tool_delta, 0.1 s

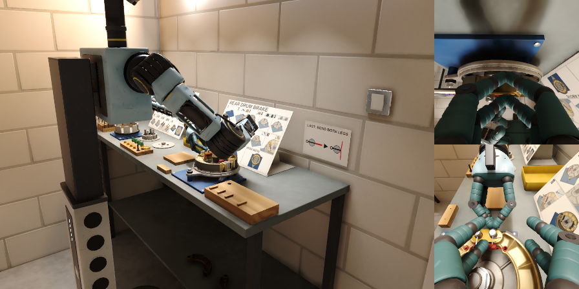R 0 400 1353, -52 51 68, 80 0 61, 54, tips 19 -35 131, 19 35 131, -19 35 131, -19 -34 131. L -54 444 1381, 46 64 -61, 80 0 60, 0, tips 19 4 131, 19 -6 131, -19 -6 130, -19 5 131. Base. Camera 527, 0 29 96, 100 0 0

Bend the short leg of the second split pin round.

R496519509499494500500t500501500i500500500m500500500r500500500 L501500502500501500501t500489495i500518491m500515492r500484492 B500500500
